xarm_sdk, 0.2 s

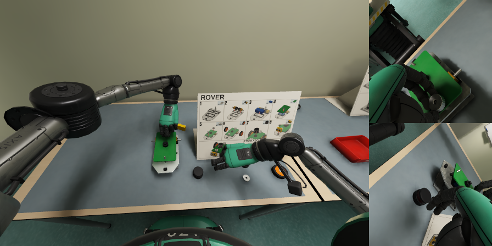R 316 -173 882, 25 6 -97, -6 100 5, 68, tips 15 5 124, 24 88 125, 6 88 126, -10 40 66, -21 39 60. L 477 62 896, 0 -2 -100, 98 -18 0, 10, tips 12 -34 123, 22 -66 125, 5 -52 122, -10 -43 56, -22 -42 51. Base. Head -2 42. Camera 118 -5 1341, 68 -2 -73, -3 -100 0
right.set_servo_cartesian([315.8, -172.7, 882.2, 177.2, 14.8, -177.2])
right.set_gripper_position(600)
right.move_thumb(15.0, 4.9, 124.4)
right.move_index(23.8, 87.6, 125.4)
right.move_middle(6.1, 87.9, 125.6)
right.move_ring(-9.7, 40.2, 65.7)
right.move_little(-21.4, 38.9, 59.8)
left.set_servo_cartesian([476.8, 62.3, 895.9, 179.8, 1.0, 79.5])
left.set_gripper_position(92)
left.move_thumb(11.7, -33.8, 123.2)
left.move_index(22.4, -66.4, 124.8)
left.move_middle(5.2, -52.0, 121.8)
left.move_ring(-9.8, -43.4, 55.7)
left.move_little(-22.0, -41.9, 50.8)
base.move(0.0, 0.0, 0.0)
head.move(-1.7, 42.5)

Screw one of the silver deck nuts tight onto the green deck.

right.set_servo_cartesian([306.4, -207.0, 879.5, 178.4, 10.4, -176.4])
right.set_gripper_position(420)
right.move_thumb(15.1, 16.4, 124.4)
right.move_index(23.8, 76.7, 125.4)
right.move_middle(6.1, 77.0, 125.6)
right.move_ring(-9.7, 40.1, 65.0)
right.move_little(-21.6, 38.8, 59.4)
left.set_servo_cartesian([477.1, 67.3, 896.6, 180.0, 0.2, 82.1])
left.set_gripper_position(116)
left.move_thumb(12.7, -32.8, 123.2)
left.move_index(22.4, -67.7, 124.9)
left.move_middle(5.5, -53.8, 122.4)
left.move_ring(-9.9, -43.0, 55.6)
left.move_little(-21.4, -41.1, 51.5)
base.move(0.1, -0.1, 0.0)
